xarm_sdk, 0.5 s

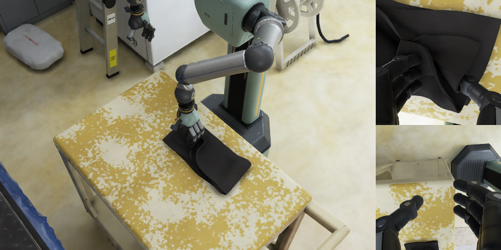R 399 -201 1029, 0 0 -100, -100 -1 0, 45, tips 0 -32 145, 23 31 147, 0 31 147, -23 31 147. L 514 246 887, 1 10 -100, 10 -99 -10, 50, tips 0 34 145, 23 -33 147, 0 -33 147, -23 -33 147. Camera 1192 1029 2355, -38 -45 -81, -75 67 -1
right.set_servo_cartesian([398.5, -201.0, 1029.0, 180.0, -0.1, -89.4])
right.set_gripper_position(304)
right.move_thumb(0.0, -32.1, 145.1)
right.move_index(23.0, 30.5, 146.7)
right.move_middle(0.0, 30.7, 146.7)
right.move_ring(-23.0, 30.5, 146.6)
left.set_servo_cartesian([514.1, 246.2, 886.8, -174.5, -1.0, 5.8])
left.set_gripper_position(336)
left.move_thumb(0.0, 34.4, 144.9)
left.move_index(23.0, -33.4, 146.6)
left.move_middle(0.0, -33.2, 146.6)
left.move_ring(-23.0, -32.8, 146.6)

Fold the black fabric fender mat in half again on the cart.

right.set_servo_cartesian([398.6, -200.9, 1029.0, 179.9, -0.1, -89.4])
right.set_gripper_position(308)
right.move_thumb(0.0, -32.5, 145.3)
right.move_index(23.0, 30.6, 146.7)
right.move_middle(0.0, 30.9, 147.0)
right.move_ring(-23.0, 30.4, 146.7)
left.set_servo_cartesian([525.8, 224.9, 890.0, -178.9, -1.5, 7.3])
left.set_gripper_position(334)
left.move_thumb(0.0, 35.3, 144.8)
left.move_index(23.0, -33.1, 146.7)
left.move_middle(0.0, -32.7, 146.5)
left.move_ring(-23.0, -33.1, 146.7)
